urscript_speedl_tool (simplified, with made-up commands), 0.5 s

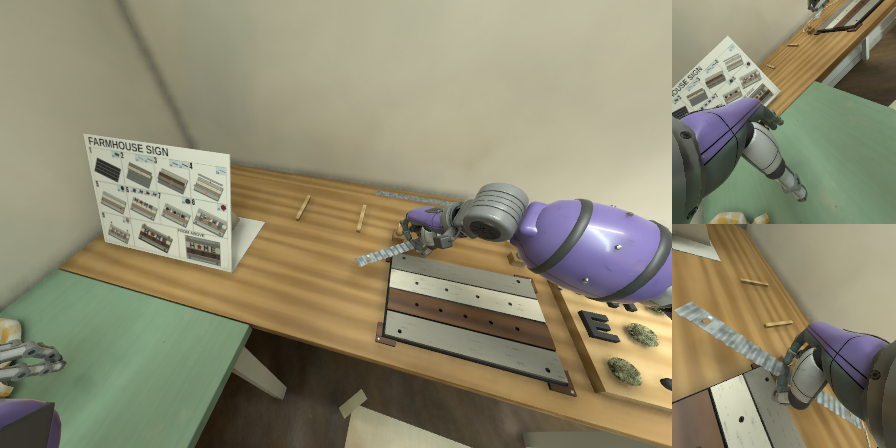R 188 431 337, 0 100 0, -38 0 93, 10, tips 18 29 107, 19 63 109, 6 45 63, -10 43 57. L -458 392 28, 0 100 0, -50 0 -86, 96, tips 15 12 123, 21 -106 124, 4 -106 125, -13 -107 122. Base. Head 0 47. Camera 500, 0 73 69, 100 0 0

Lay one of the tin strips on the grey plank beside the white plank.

right: speedl(in_tool([-0.164, -0.090, 0.008, 0.00, 0.01, 1.00]), a=5)
right: rq_move(255)
right: set_thumb([0.000, 0.000, 0.000])
right: set_index([0.000, 0.000, 0.000])
right: set_middle([0.000, 0.000, 0.000])
right: set_ring([0.000, 0.000, 0.000])
left: speedl(in_tool([0.000, 0.000, 0.000, 0.00, 0.00, 0.00]), a=5)
left: rq_move(0)
left: set_thumb([0.000, 0.000, 0.000])
left: set_index([0.000, 0.000, 0.000])
left: set_middle([0.000, 0.000, 0.000])
left: set_ring([0.000, 0.000, 0.000])
set_base([0.000, 0.000, 0.000])
set_head([0.00, 0.00])
